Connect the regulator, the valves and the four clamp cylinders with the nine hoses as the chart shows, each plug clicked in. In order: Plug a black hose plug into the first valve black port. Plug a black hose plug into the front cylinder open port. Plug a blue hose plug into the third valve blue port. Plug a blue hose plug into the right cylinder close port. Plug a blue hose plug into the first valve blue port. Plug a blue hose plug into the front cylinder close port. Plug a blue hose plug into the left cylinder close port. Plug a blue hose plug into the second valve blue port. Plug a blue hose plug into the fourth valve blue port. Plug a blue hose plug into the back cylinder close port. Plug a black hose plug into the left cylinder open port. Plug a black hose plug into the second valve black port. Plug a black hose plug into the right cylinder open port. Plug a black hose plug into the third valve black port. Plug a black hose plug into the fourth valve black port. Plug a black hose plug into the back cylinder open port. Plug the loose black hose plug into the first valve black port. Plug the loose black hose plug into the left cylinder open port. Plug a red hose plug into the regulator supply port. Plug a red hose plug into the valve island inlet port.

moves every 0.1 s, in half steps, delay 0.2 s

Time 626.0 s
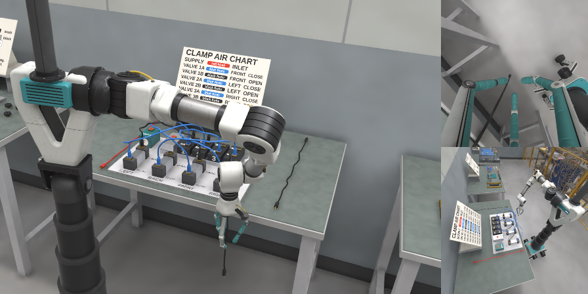C529 R520762545503600506401504485036t500476700i521512699m478513699e531618485

R478604520507510497500e518564653
R486592521509506495500e504568613
R494582521509504495500e495570576
R501574520509502495500e491566549
R505566519511502494500e490562532
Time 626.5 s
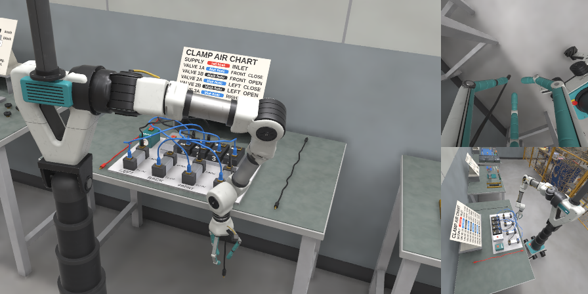C529 R517784550506599511401507492036t500476700i521512699m478513699e539627519

R505554516509500495500e488552520
R503540513506500495500e490542513
R503522507505500496500
hold
hold
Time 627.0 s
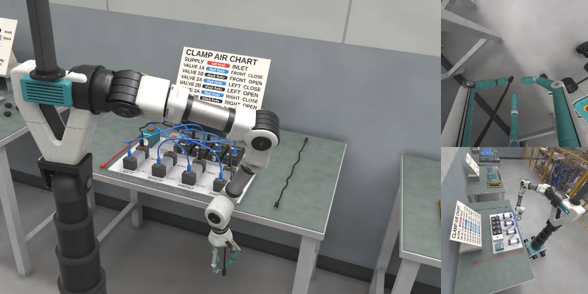C529 R518797554509598516401510493036t500476700i521512699m478513699e537639526

hold
hold
R500502503m501499500
R502510506t500502500i499499500m502499500
R505520509t500505499i495497499m505497499e494522505
R506526513t500502500i499499500m501499500e491528505
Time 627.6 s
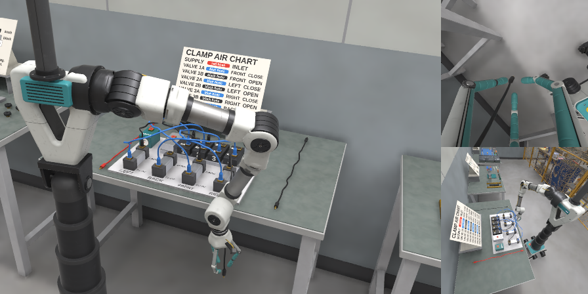C529 R518798555509598517401511493036t500476700i521512699m478512699e537641527

R509530514t500503499i496498499m504498499e491530505
R508528517t500508498i491495497m510495497e490530510
R506524513t500501500i499500500m501500500e492526509
R506518511t500506499i493496499m507496499e494520505
R504512505t500498501i503502502m497502502e494516499
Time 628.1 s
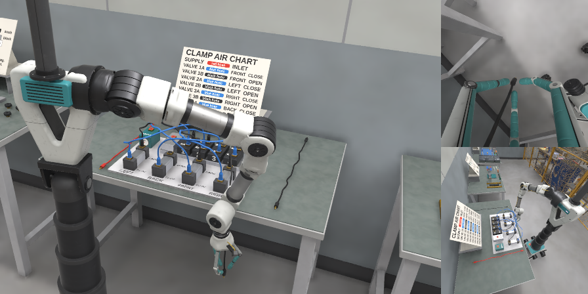C529 R520803557509598517401511493022t500482698i515509698m485509698e535646528

Rt500503500i497498500m504498500e496512498
R498502501t500497502i504502502m496502502
Rt500498501
hold
R497498497m499500500
